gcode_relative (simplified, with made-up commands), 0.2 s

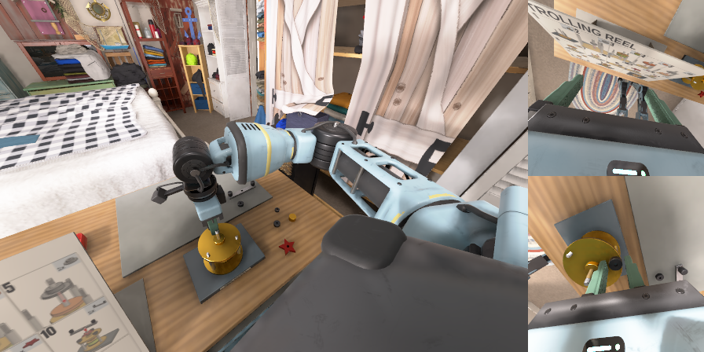R 480 -142 107, 1 0 -100, 98 -21 1, 30. L 436 283 338, 0 0 -100, 0 -100 0, 110. Base. Head -42 39. Camera 177 -57 503, 58 -52 -63, -66 -75 0

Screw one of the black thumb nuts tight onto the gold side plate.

T1 G91 G1 X0.0 Y0.0 Z0.0 A-0.1 B0.0 C24.3 S30.5
